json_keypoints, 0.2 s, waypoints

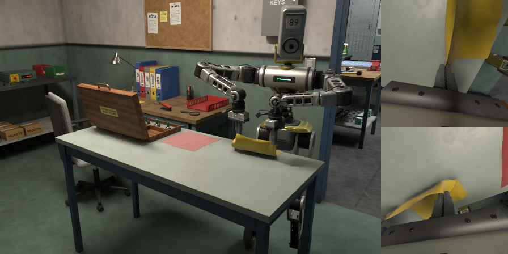R 360 -160 110, -7 2 -100, -37 -93 0, 2. L 394 36 103, 0 1 -100, -98 18 1, 2. Base. Camera 1953 413 680, -84 -45 -30, -47 88 -1
{"right": {"points": [368.1, -162.6, 229.5, 364.3, -149.9, 109.7, 356.0, -170.2, 109.9]}, "left": {"points": [394.1, 34.1, 223.0, 382.7, 37.5, 103.1, 404.4, 33.6, 103.0]}, "base": [0.0, 0.0, 0.000]}

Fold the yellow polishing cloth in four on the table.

{"right": {"points": [385.2, -164.9, 224.9, 384.2, -153.6, 104.9, 376.2, -173.3, 105.0]}, "left": {"points": [414.7, 29.3, 218.8, 404.7, 32.4, 98.8, 424.3, 28.8, 98.7]}}
